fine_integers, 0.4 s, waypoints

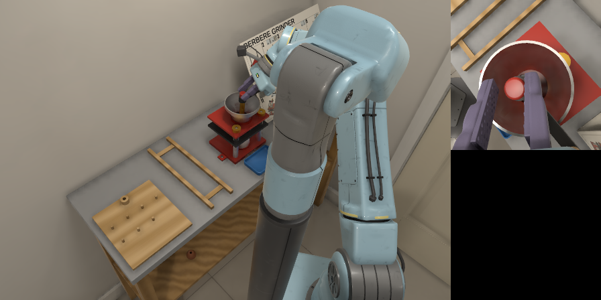R 574 335 1034, -31 64 -71, 90 44 0, 27. Base. Camera -264 200 1705, 65 15 -74, 22 -98 0
57432,33484,103361,-12853,-20517,-5334,2683,0,0,0

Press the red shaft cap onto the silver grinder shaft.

57191,33365,105756,-12854,-20516,-5322,2683,1,0,3
